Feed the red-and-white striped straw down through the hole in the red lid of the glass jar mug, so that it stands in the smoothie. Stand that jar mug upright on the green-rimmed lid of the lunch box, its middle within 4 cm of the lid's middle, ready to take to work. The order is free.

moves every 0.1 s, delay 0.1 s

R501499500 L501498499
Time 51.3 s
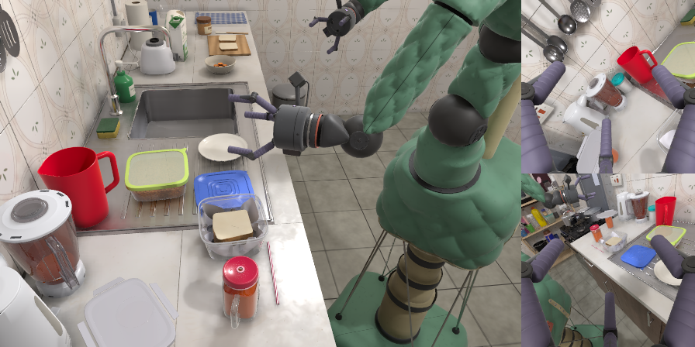C538 R552599553447507415418471549102e642543565 L487597416406507533534526590102e593522412

L501500498500499499500
L502502496500498498500
L502507493500496494500
R502498499 L502512488499494490500
L502517483499492486500
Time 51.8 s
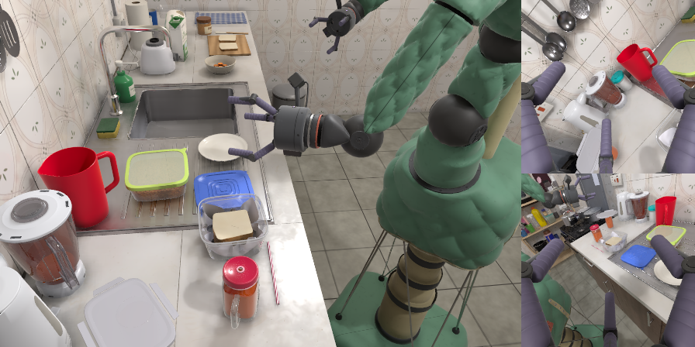C538 R552600553447507415418471549102e642543565 L487599415405511531532525591102e594522413

L503521478499490483500
L503524475499488481500
L503525474499487480500
L504526474498487479500
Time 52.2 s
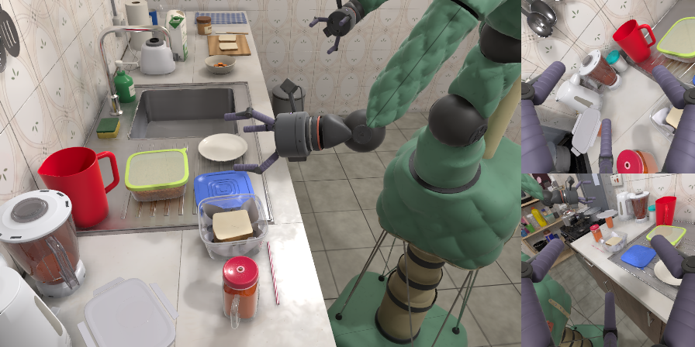C538 R552599553447507415418471549102e642543565 L487605409406525522528521594102e596521414

L504526474498486479500
L505526474498486479500
L505526474499486479500
L505526474499487479500
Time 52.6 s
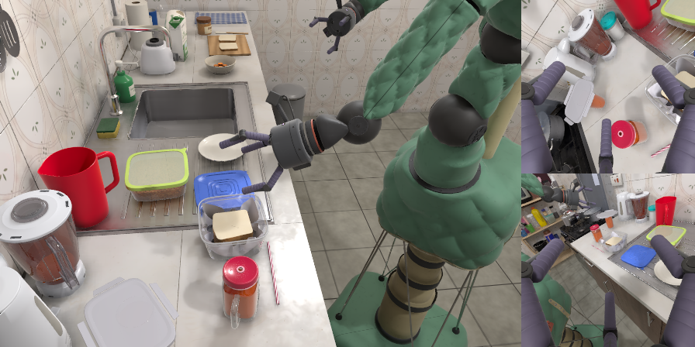C538 R552599553447507415418471549102e642543565 L488615400413549506517518597102e597520413

L505527474499487479500
L505526473498486479500
L505526473498486478500
L505525474498487479500
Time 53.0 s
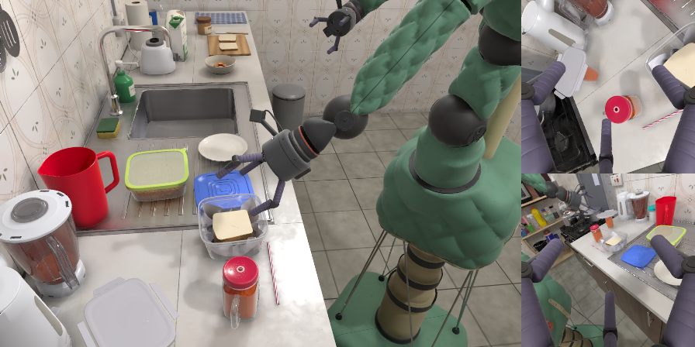C538 R552599553447507415418471549102e642543565 L489623393425565495508517598102e594520412

L506525474499487479500
L506525474499487479500
L506525474499487480500
L504527476498488482500
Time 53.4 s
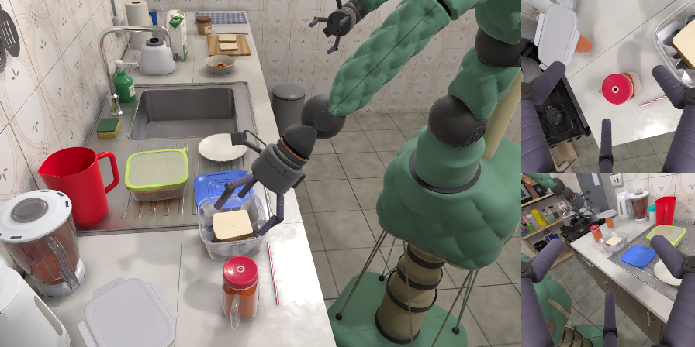C538 R552599553447507415418471549102e642543565 L490632385443581484498517598102e587522409

L502529478498490484500
L499531482499493488500
L497532486499495492500
L496528491
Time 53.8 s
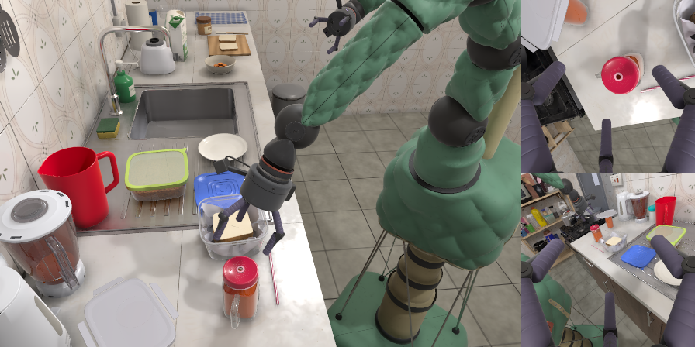C538 R552599553447507415418471549102e642543565 L490643377463590477489520597102e574529405

L497521494
L499512497
hold
hold
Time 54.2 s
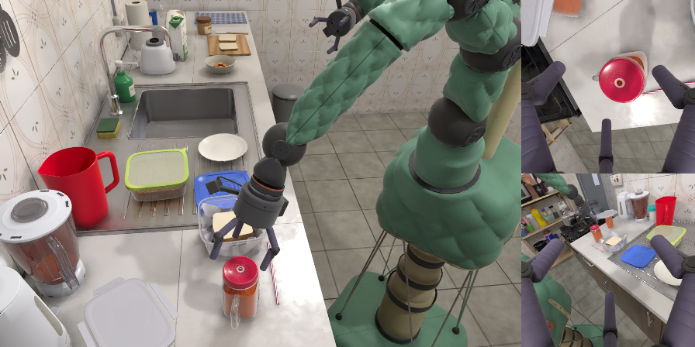C538 R552599553447507415418471549102e643543565 L489650375466591476488521597102e570532404

hold
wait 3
L502497500
L502496500
hold
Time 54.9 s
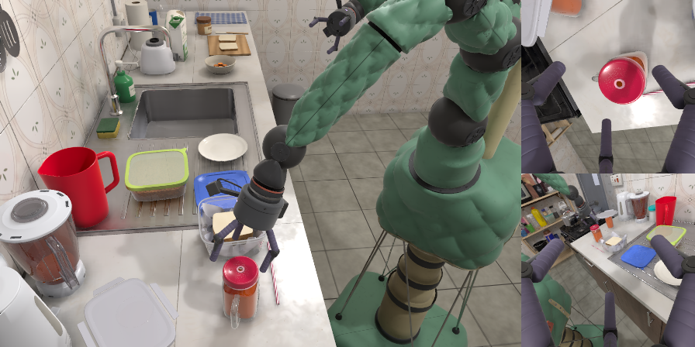C538 R552599553447507415418471549102e642543565 L489650375465591476488521597102e570532404

hold
hold
L501501499
L501504497
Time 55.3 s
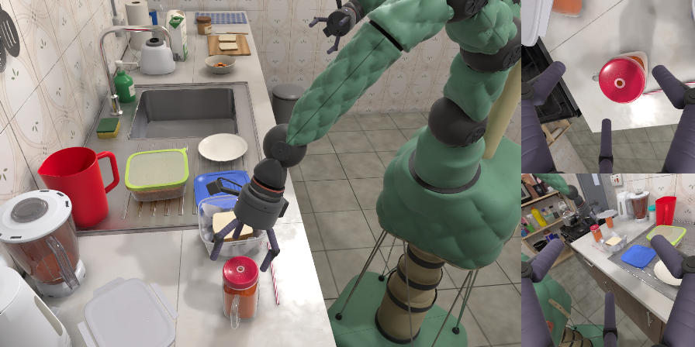C538 R552599553447507415418471549102e642543565 L489650375465591476488521597102e570532404

L499509495500499500500
L498513494
L496518493
L495521493
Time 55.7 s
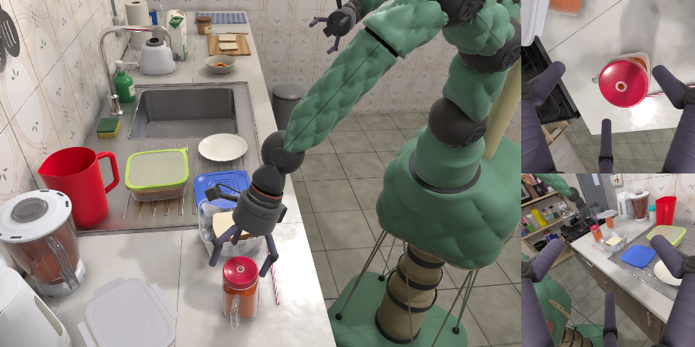C538 R552599553447507415418471549102e642543565 L488654374466591476488521597102e568535403

L494521493
L494519494
L495514495
L497510497
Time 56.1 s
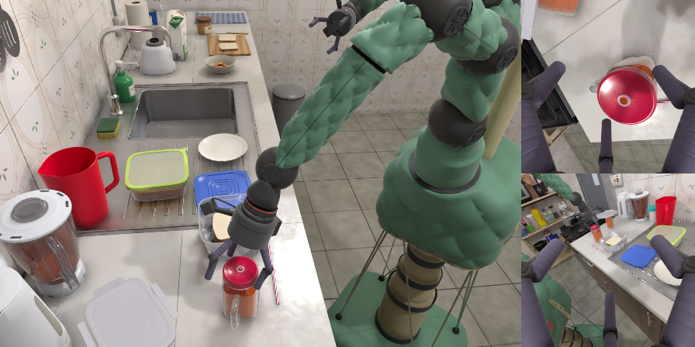C538 R552599553447507415418471549102e642543565 L486661372466591476487521597102e563540401

hold
hold
hold
L501498500500500500460
L501498500500500500460
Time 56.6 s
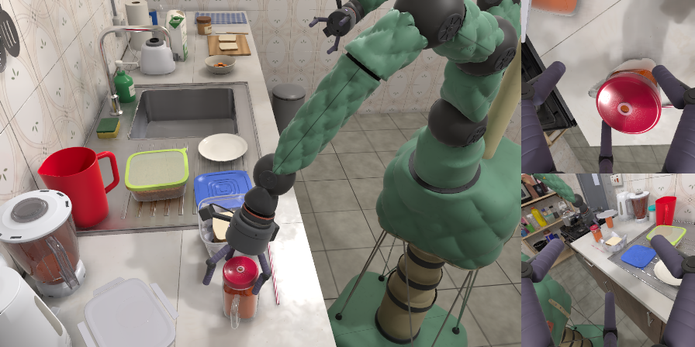C538 R552599553447507415418471549102e643543565 L485662371466591476487521597102e562541400

L501498500500500500460
hold
L502498500500500500460
L502498500500500500460
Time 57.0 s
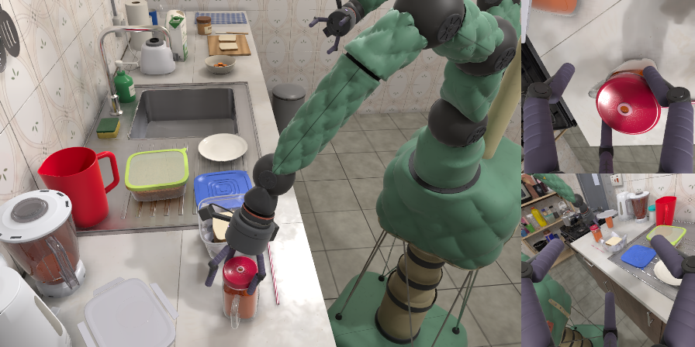C538 R552599553447507415418471549102e642543565 L485662371466591476487521597085e562541400

L502498500500500501490
L502498500500500500490
L501498500500500500490
hold
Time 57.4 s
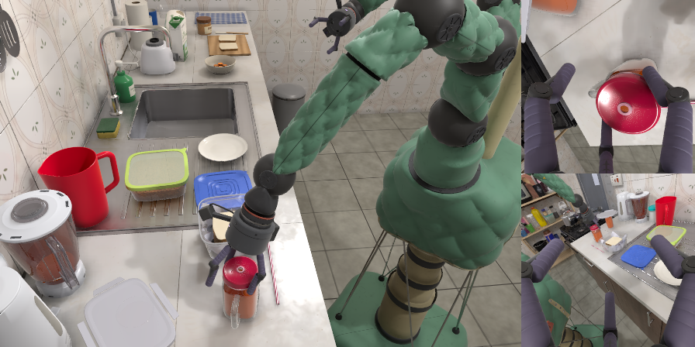C538 R552599553447507415418471549102e642543565 L485662371466591476487521597084e562541400

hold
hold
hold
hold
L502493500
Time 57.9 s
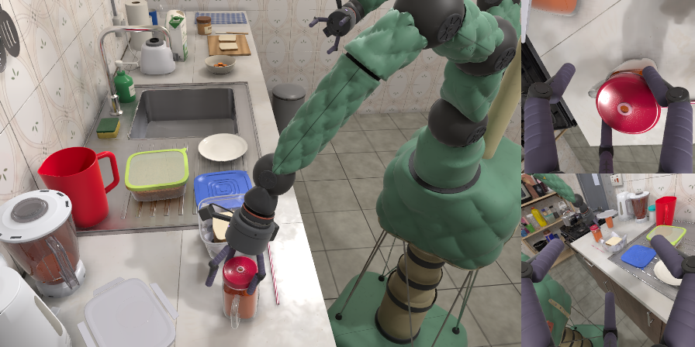C538 R552599553447507415418471549102e642543565 L485662371466591476487521597084e562541400

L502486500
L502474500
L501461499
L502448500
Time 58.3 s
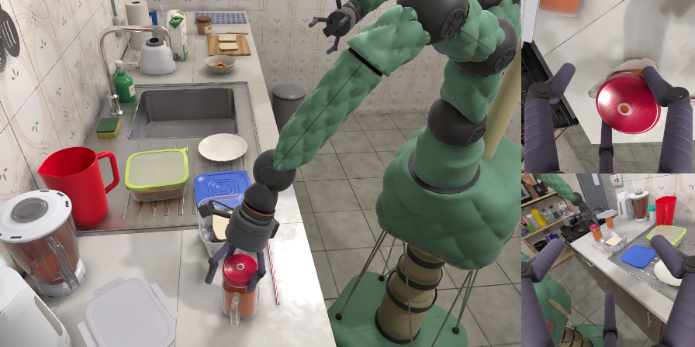C538 R552599553447507415418471549102e643543565 L485657371466591476487521597085e564537401

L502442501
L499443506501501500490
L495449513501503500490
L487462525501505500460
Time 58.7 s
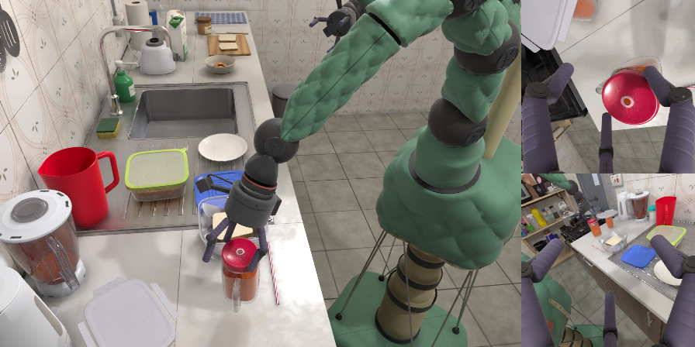C538 R552599553447507415418471549102e643543565 L484640372465590476488521597086e571529403

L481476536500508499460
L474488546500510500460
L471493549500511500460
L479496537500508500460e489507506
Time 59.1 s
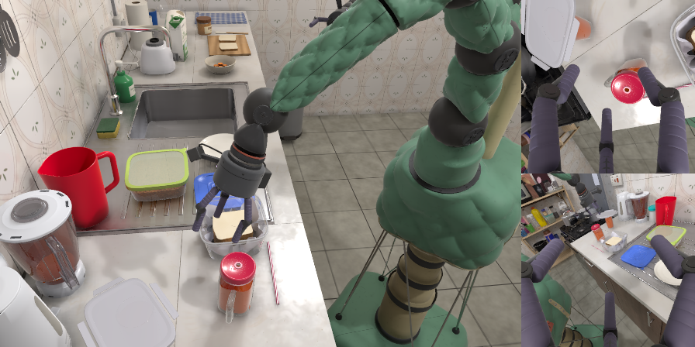C538 R552600553447507415418471549102e642543565 L478635383463591479496521598070e571527405

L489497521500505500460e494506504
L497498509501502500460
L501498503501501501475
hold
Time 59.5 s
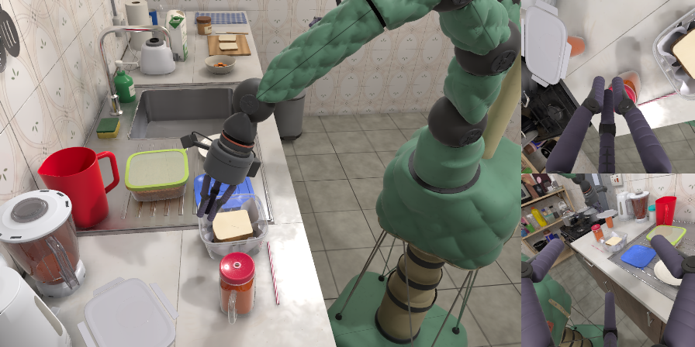C538 R552599553447507415418471549102e643543565 L474634390462591481502521598002e569529407

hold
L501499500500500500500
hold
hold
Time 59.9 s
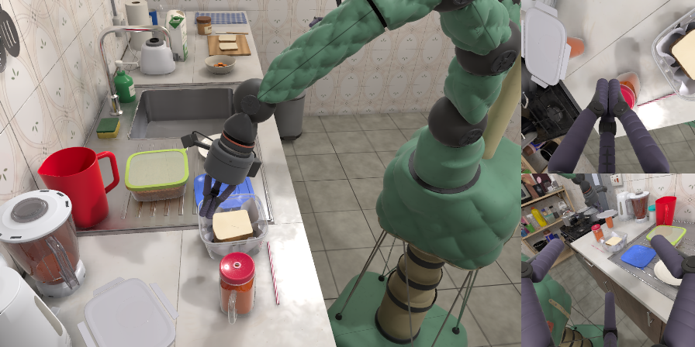C538 R552599553447507415418471549102e643543565 L474634390462591481502521598002e569529407

L503500498
L505502496500499500540
L510507493500498500540
L513512489500497500540
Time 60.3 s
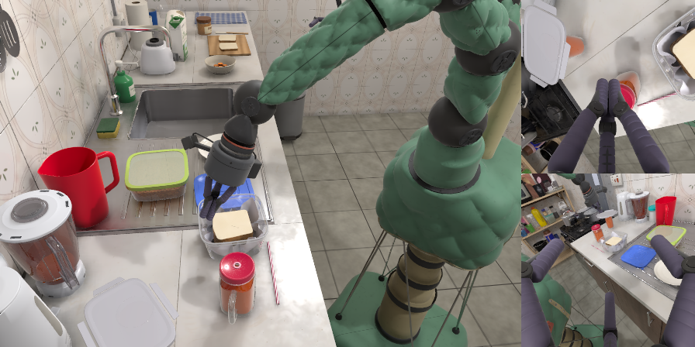C538 R552599553447507415418471549102e643543565 L475635389462591481501521598002e569529406

L517518485500496500540
L520522481500495500540
L523524479500494500540
L524525479500494500540
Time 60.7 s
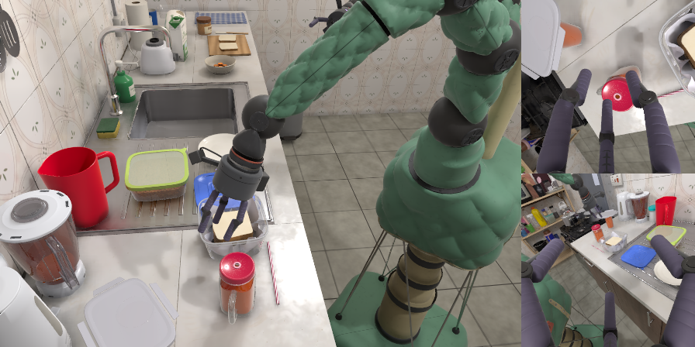C538 R552599553447507415418471549102e643543565 L479641385463591480497521598055e569530406

L522523481500495501539
L519520483500496501500
L515514487500496500500
L511509491
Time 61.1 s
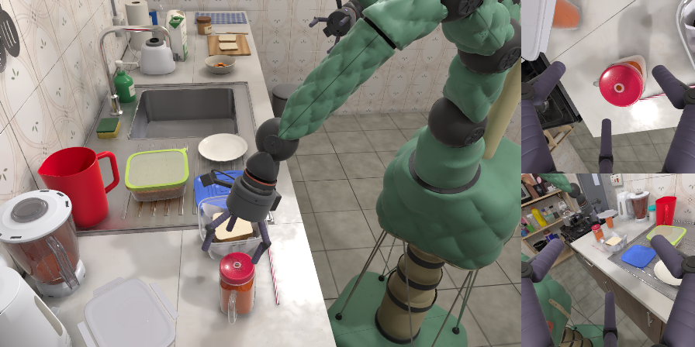C538 R552599553447507415418471549102e643543565 L485649379464591478491521597102e569532404

hold
hold
L502499499
hold
hold
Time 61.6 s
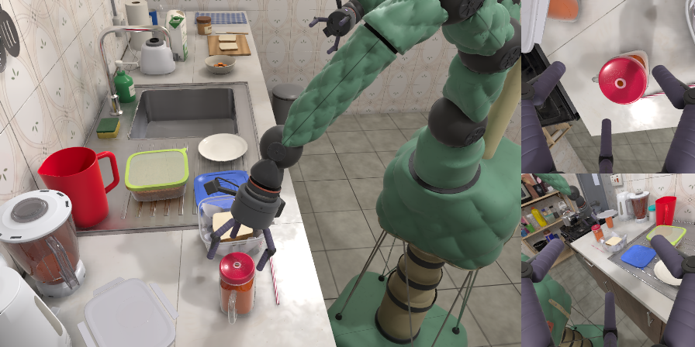C538 R552599553447507415418471549102e643543565 L487651377465591477490521597102e569533404

L501500499
L500503499
L498507498499500500500
L496512496
L495516495
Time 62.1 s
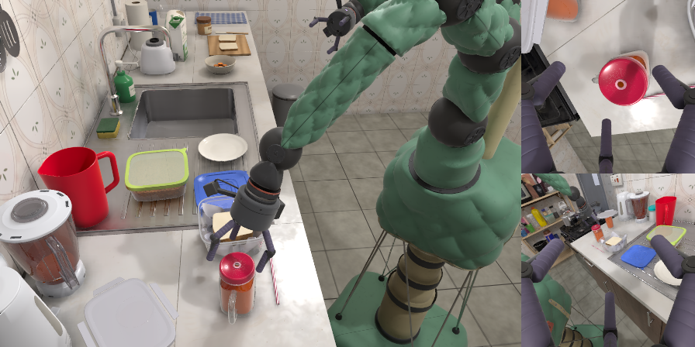C538 R552599553447507415418471549102e643543565 L487653377465591477490521597102e567535403

L493519493
L494519494
L494517495
L496512496
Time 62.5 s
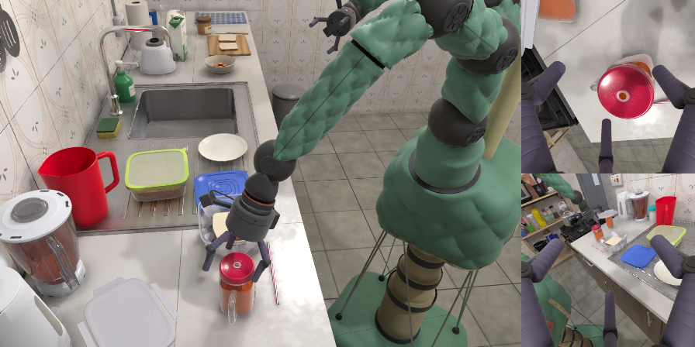C538 R552599553447507415418471549102e643543565 L484659375465591476490522597102e563539402

L498508498
hold
L500500499
hold
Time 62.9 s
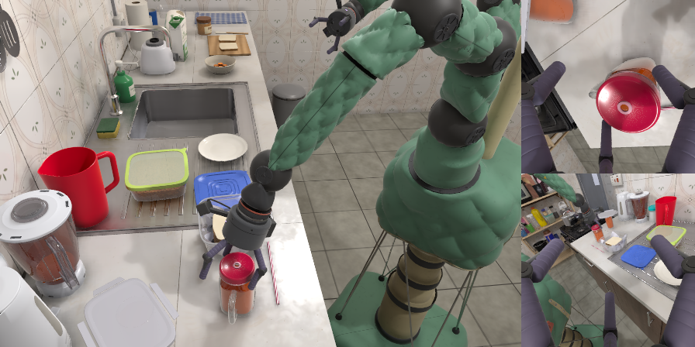C538 R552599553447507415418471549102e643543565 L483662374465591476490521597102e561541401

L501498500500500501460
L501498500500500501460
L502498500500500500460
L502498500500500500500
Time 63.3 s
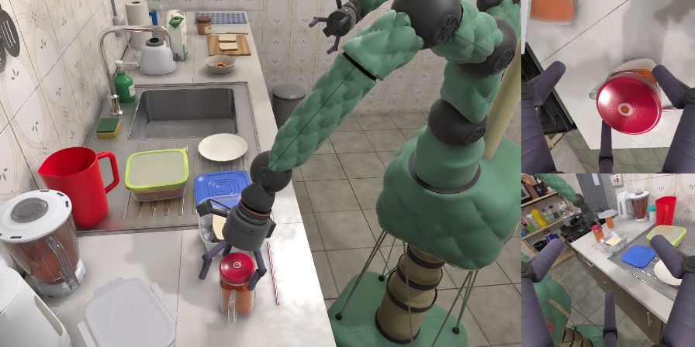C538 R552599553447507415418471549102e643543565 L483662374465590476490521597100e561541401

L502498500500500500460
L501498500500500500460
L501498500500500500490
L501498500500500500490
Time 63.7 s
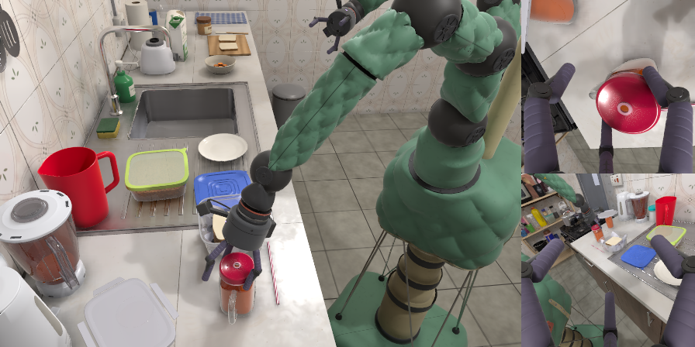C538 R552599553447507415418471549102e643543565 L483662374465591476490522597085e561541401

L501498500500500500490
hold
hold
hold
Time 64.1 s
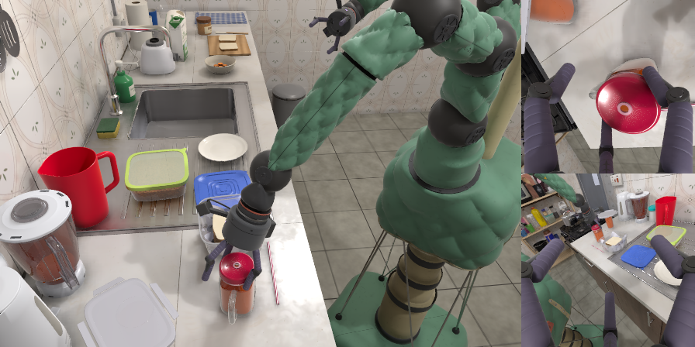C538 R552599553447507415418471549102e643543565 L483662374465591476490522597085e561541401

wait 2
L501495500
L501492500
L501486500
L501481500
L502479500
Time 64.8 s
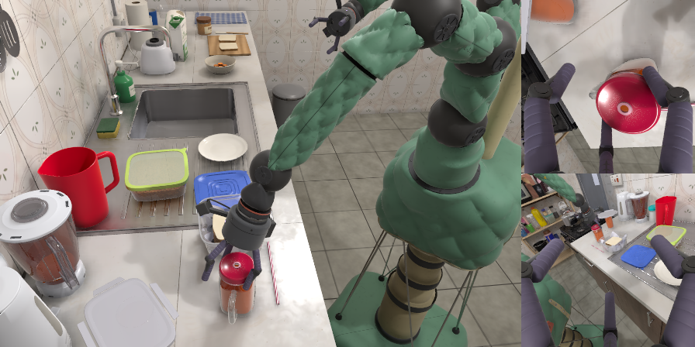C538 R552600553447507415418471549102e643543565 L483662374465591476490522597085e561541401

L503481501
hold
hold
L502494500
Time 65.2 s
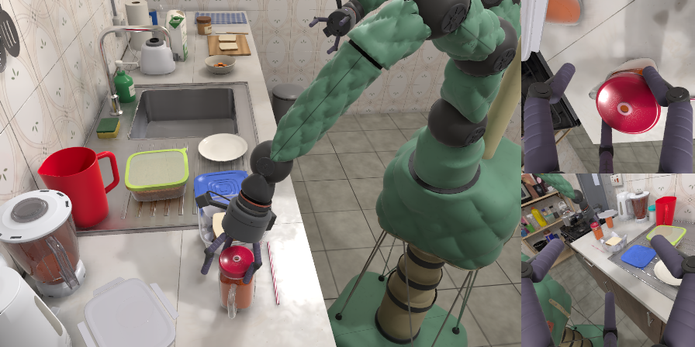C538 R552599553447507415418471549102e643543565 L483656374465590476490522597085e563537402

hold
hold
hold
L502491501
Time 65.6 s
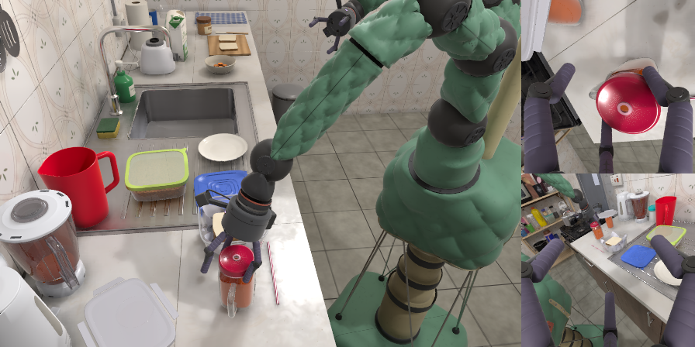C538 R552599553447507415418471549102e643543565 L483656374465590476490522597085e564537402

L502485501
L501472501
L501461501
L500452503
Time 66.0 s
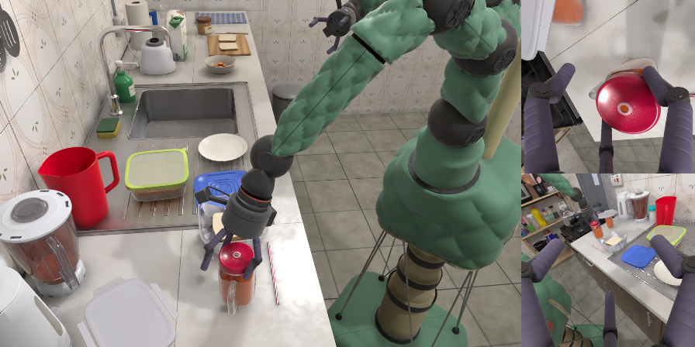C538 R552599553447507415418471549102e643543565 L483652374465590476490522597085e566534402

L498448507500501500500
L493453516500503500500
L486462526500506500500
L478475539501509500500
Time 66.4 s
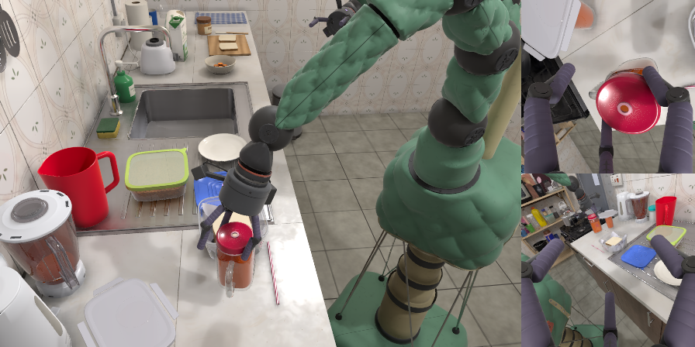C538 R552599553447507415418471549102e643543565 L481637377464590476491522597085e571528405

L472486549501511500500
L468492556501513500500
L466494559500513500500
L467496560500514500500
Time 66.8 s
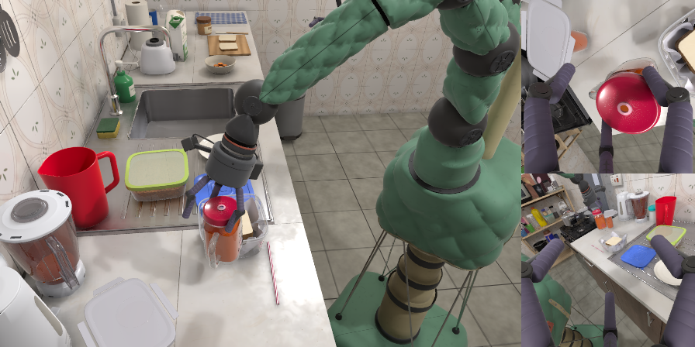C538 R552600553447507415418471549102e643543565 L474633389463591480501522598085e569528406

L466496561500514501500
L467496561501514500500
L467496561501513500500
L467496559501513500500
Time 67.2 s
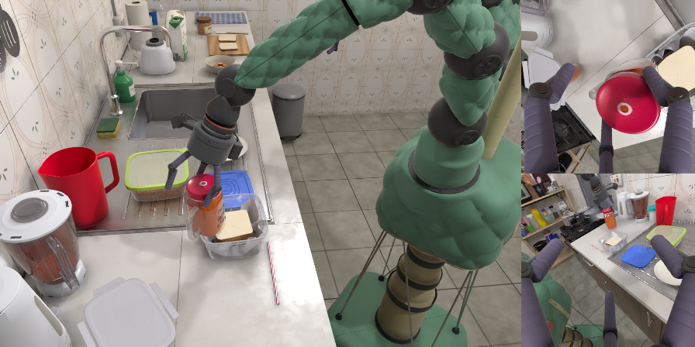C538 R552599553447507415418471549102e643543565 L461633411460591487517522596085e559532411

L467497558500513500500
L467497559500513501500
L468497560501513501500
L467497560501514501500
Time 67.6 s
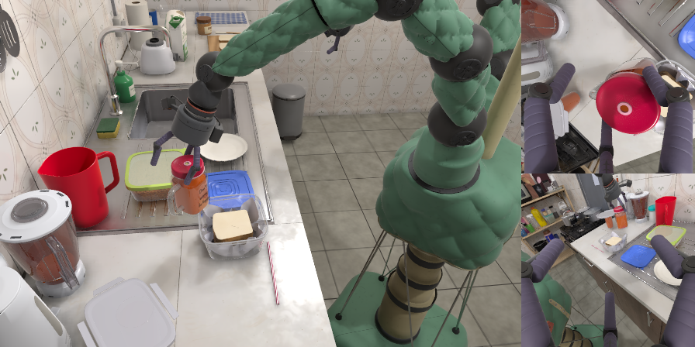C538 R552599553447507415418471549102e643543565 L450634430459591492531522593085e549537417

L467498560501514500500
L467499560500514500500
L467499560500513500500
L467499560500513501500
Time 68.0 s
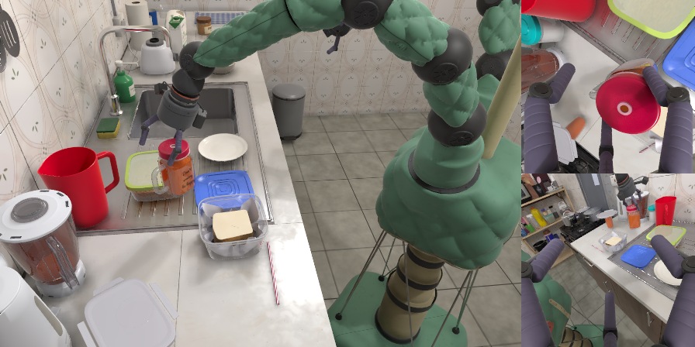C538 R552599553447507415418471549102e643542565 L439634449458591499544521587085e540544426

L467498560500513501500
L467498560501514501500
L468498560501514500500
L470501555501512500500
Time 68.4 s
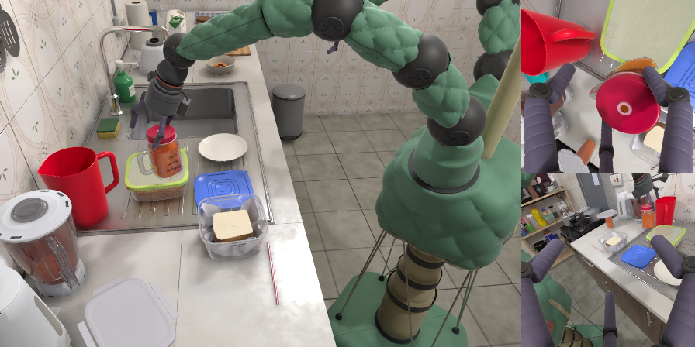C538 R552599553447507415418471549102e643542565 L428635468459591505557521580085e530554436

L474504548500511501500
L481508536500508501500
L488509524500506501500
L495509513
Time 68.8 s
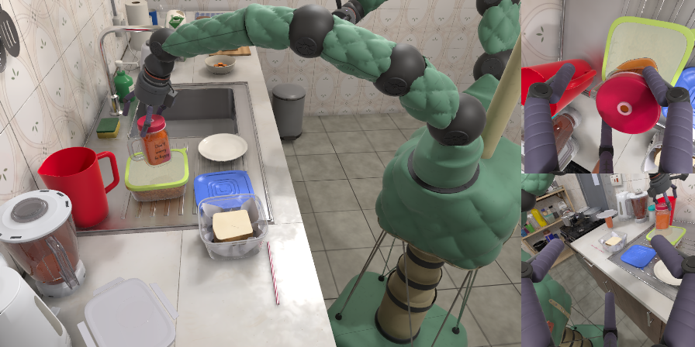C538 R552600553447507415418471549102e643542565 L419638483459591510565521573085e524565445

L499506505
hold
hold
hold
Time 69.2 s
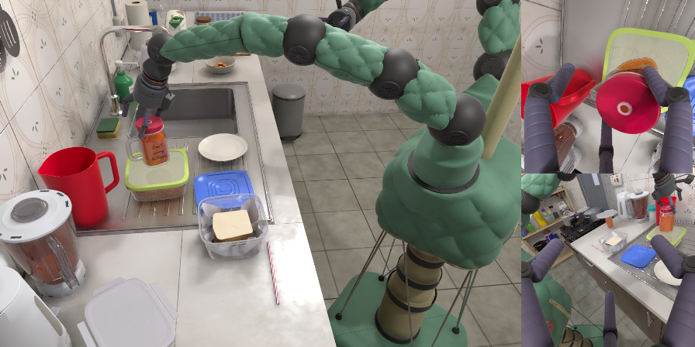C538 R552599553447507415418471549102e643542565 L418641485459591511567521572085e523567446

L503497500
hold
hold
hold
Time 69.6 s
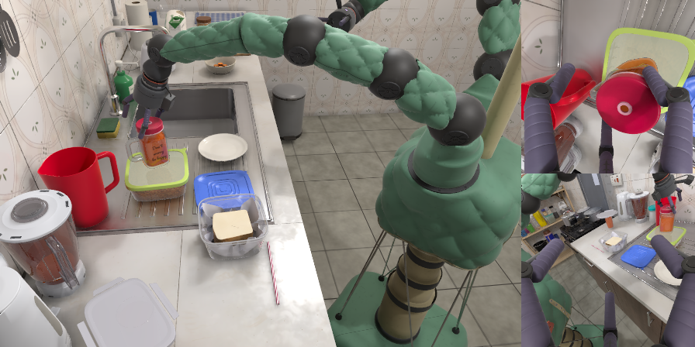C538 R552599553447507415418471549102e643542565 L418641485459591511567521572085e523567446

hold
L504495499
hold
hold
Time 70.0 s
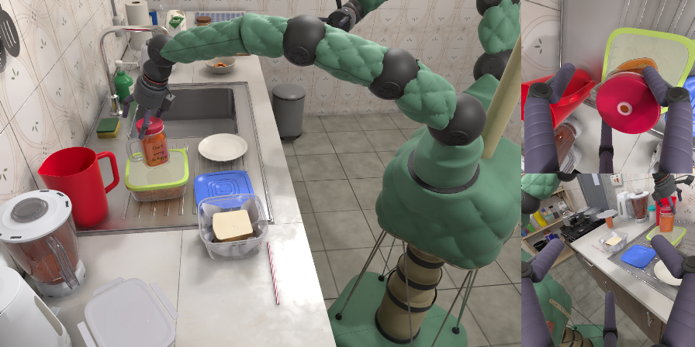C538 R552600553447507415418471549102e643542565 L418641485459591511567521572085e523567446

hold
hold
L502497500
L502498500
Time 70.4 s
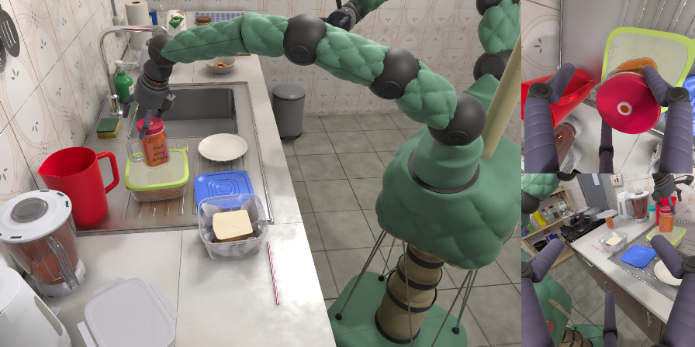C538 R552599553447507415418471549102e643542565 L418641485459591511567521572085e523567446

L503502500
L503505500
L503508500
L502508500
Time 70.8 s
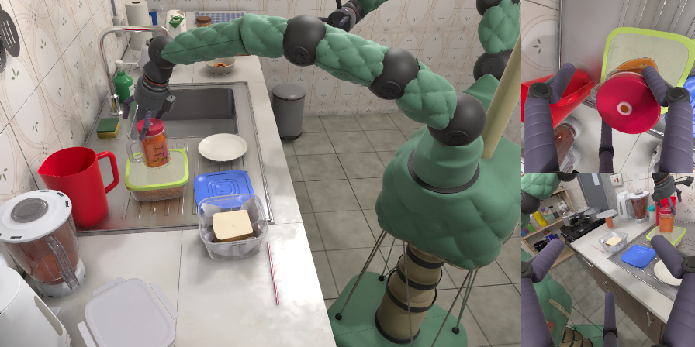C538 R552599553447507415418471549102e643542565 L418643485459591511567521572085e523568446

L502506499
L502505499500500500517
hold
L503500500
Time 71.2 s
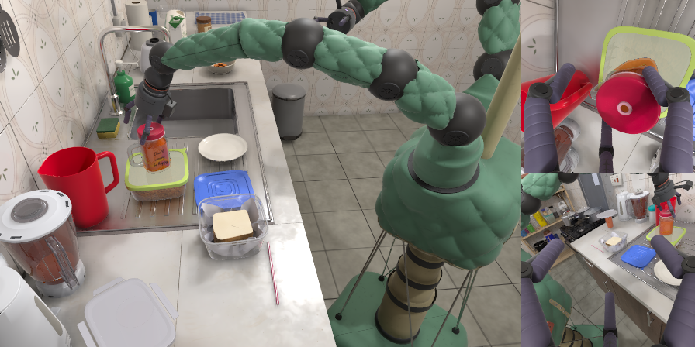C538 R552599553447507415418471549102e643542565 L418646485459591511567521572085e523569446

hold
hold
hold
hold
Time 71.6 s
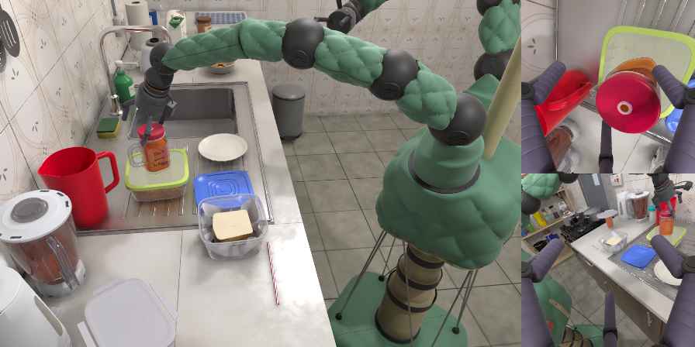C538 R552600553447507415418471549102e643542565 L418646485459591511567521572102e522569446

hold
L504494499
L505489499
L509481497
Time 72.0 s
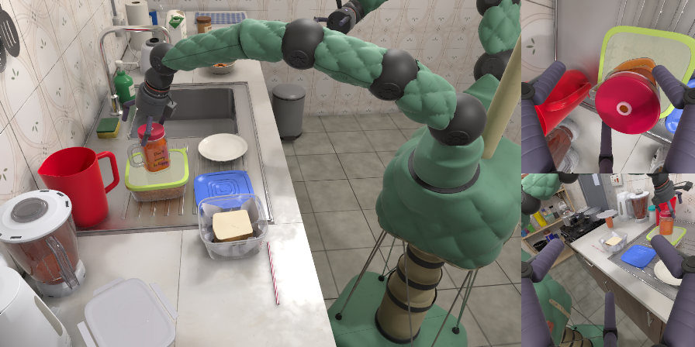C538 R552599553447507415418471549102e643542565 L418646485459591511567521572102e523569446

L513475495500499500460
L521473487501496500460
L528477479501492500460
L536486468502487499500
